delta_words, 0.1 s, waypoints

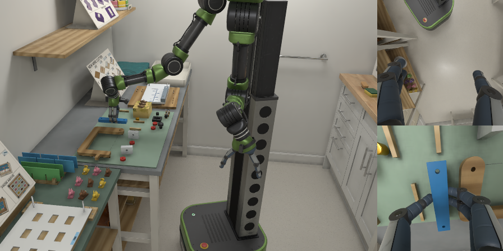R -383 885 1768, 0 100 -3, -10 -3 -99, 24, tips 0 -20 144, 12 21 146, -12 21 146. L 226 781 1153, -1 100 6, 90 4 -43, 126, tips 0 75 145, 12 -74 147, -12 -74 147. Base. Camera 949, 1 46 89, 100 -3 0

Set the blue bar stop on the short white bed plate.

R up 9 ccw 1 close 14t500518493i500484495m500484494 L right 0 B500501500
